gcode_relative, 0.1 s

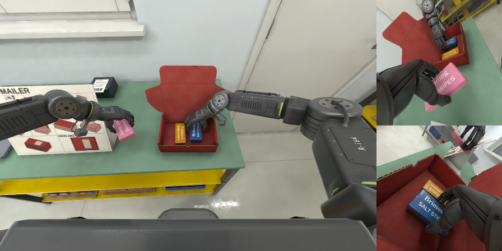R 504 -37 811, 0 0 -100, 0 100 0, 65, tips 12 0 105, 17 78 105, 4 78 105, -11 78 102, -23 79 90. L 439 254 912, 3 2 -100, -53 85 0, 51, tips 12 -7 104, 18 -70 105, 3 -70 105, -11 -71 102, -23 -73 92. Base. Head 0 54. Camera 127 1 1364, 58 0 -81, 0 -100 0

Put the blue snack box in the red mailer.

T1 G91 G1 X-1.7 Y-3.2 Z16.4 A0.0 B0.2 C-1.3 S64.9
T2 G91 G1 X2.0 Y-8.0 Z-0.6 A-0.1 B0.0 C-0.5 S35.9
